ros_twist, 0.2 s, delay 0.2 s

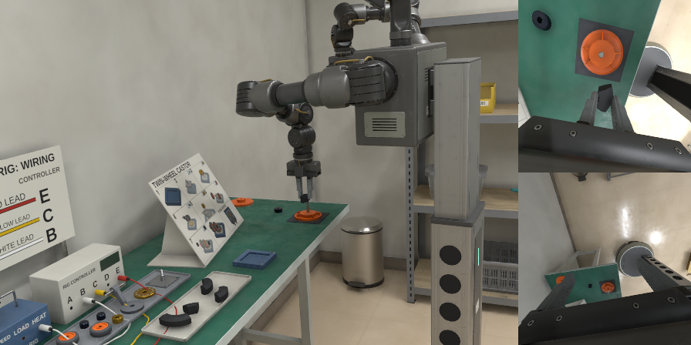R 424 -448 444, 0 0 -100, -99 -16 0, 110. L 395 7 108, 0 0 -100, -100 -8 0, 24. Base. Camera -437 1592 631, 52 -82 -23, -85 -52 -8

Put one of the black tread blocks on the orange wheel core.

right_twist: {linear: {x: 0.000, y: 0.000, z: 0.000}, angular: {x: 0.00, y: 0.00, z: 0.00}}
right_gripper: {position: 0.110}
left_twist: {linear: {x: -0.014, y: -0.058, z: -0.092}, angular: {x: 0.01, y: 0.01, z: -0.15}}
left_gripper: {position: 0.000}
cmd_vel: {linear: {x: 0.000, y: 0.000}, angular: {z: 0.00}}
